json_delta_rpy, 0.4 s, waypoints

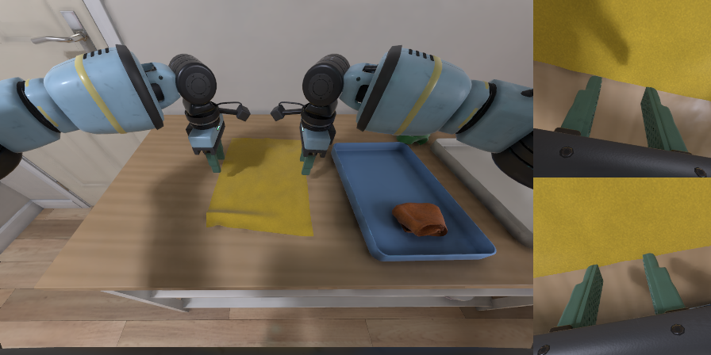R 579 -103 816, 0 2 -100, 100 -4 0, 41. L 590 131 814, 0 -2 -100, -100 4 -1, 40. Base. Head 0 49. Camera 238 0 1148, 66 0 -75, 0 -100 0

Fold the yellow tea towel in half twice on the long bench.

{"right": {"position": {"x": -0.2, "y": 3.7, "z": -43.0}, "rotation": {"roll": -1.5, "pitch": 0.0, "yaw": -0.5}}, "left": {"position": {"x": 0.5, "y": -4.1, "z": -40.9}, "rotation": {"roll": 1.3, "pitch": 0.2, "yaw": -0.7}}, "base": {"forward": 0.1, "left": 0.1, "turn_left": 0.0}, "head": {"pan": -0.1, "tilt": 0.0}}
